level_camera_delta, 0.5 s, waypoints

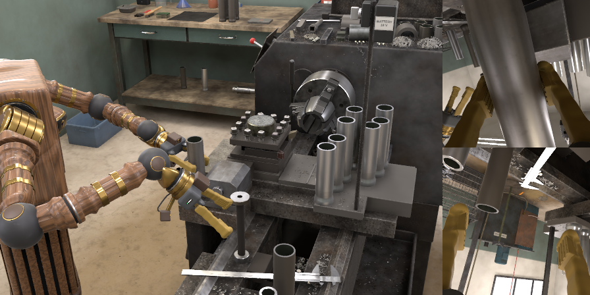R -18 689 1010, 73 69 -1, 2 0 100, 100. L -101 753 1386, 76 28 -59, 61 -1 79, 46. Camera 934, -2 45 89, 100 4 0

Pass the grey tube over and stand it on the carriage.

R554534450500504474500 L499506500500502500484
